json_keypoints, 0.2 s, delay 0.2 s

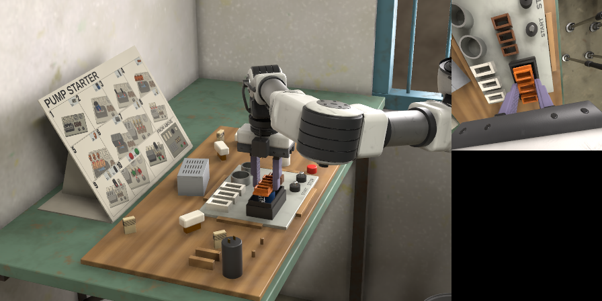R 630 65 81, 0 0 -100, -99 -16 0, 33. Camera -35 1311 791, 48 -78 -41, -86 -51 -3
{"arm": {"points": [630.9, 64.9, 201.4, 656.6, 68.7, 81.3, 604.4, 60.3, 81.5]}}

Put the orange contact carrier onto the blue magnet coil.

{"arm": {"points": [630.9, 64.6, 201.2, 663.1, 69.8, 81.1, 597.5, 59.2, 81.4]}}
